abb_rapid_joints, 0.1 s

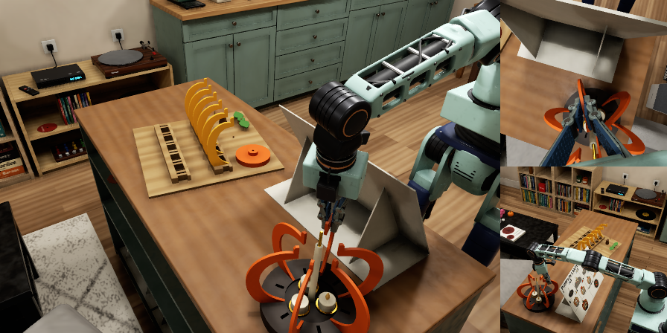R joints -17 69 -30 41 21 87 146, 653 49 186, -21 -12 -97, -53 85 1, 5. Torso joints 458. Base. Camera 1094 435 716, -44 -68 -58, -84 54 0
MoveAbsJ [-17.0,68.6,-30.2,41.1,21.4,87.2,146.4], vmax, fine, tool0;
g_MoveTo 4.7;
Set_torso [458.4];
Set_base [0.0,0.0,0.0];

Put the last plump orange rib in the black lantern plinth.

MoveAbsJ [-17.0,68.6,-30.2,41.1,21.4,87.1,146.4], vmax, fine, tool0;
g_MoveTo 0.0;
